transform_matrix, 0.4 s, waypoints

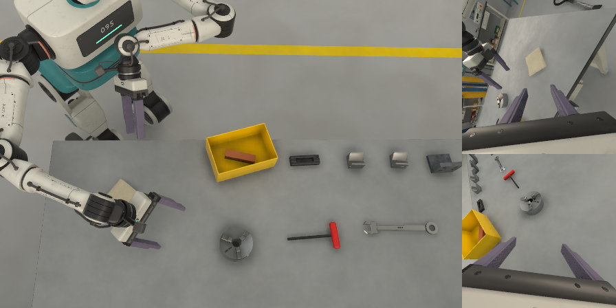R 668 -270 88, 41 41 -81, 14 -91 -39, 121. L 394 -138 116, 55 -48 -68, -78 1 -63, 60. Camera 914 -422 1306, -20 34 -92, 73 67 8
right matrix: 0.903 0.137 0.407 0.668 -0.049 -0.909 0.415 -0.270 0.426 -0.395 -0.814 0.088; gripper: 0.121
left matrix: -0.311 -0.776 0.549 0.394 -0.875 0.009 -0.484 -0.138 0.370 -0.631 -0.682 0.116; gripper: 0.060

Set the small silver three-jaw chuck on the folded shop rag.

right matrix: 0.723 0.080 0.686 0.776 -0.006 -0.993 0.122 -0.186 0.691 -0.092 -0.717 0.086; gripper: 0.128
left matrix: -0.312 -0.776 0.548 0.393 -0.875 0.009 -0.484 -0.138 0.371 -0.631 -0.682 0.116
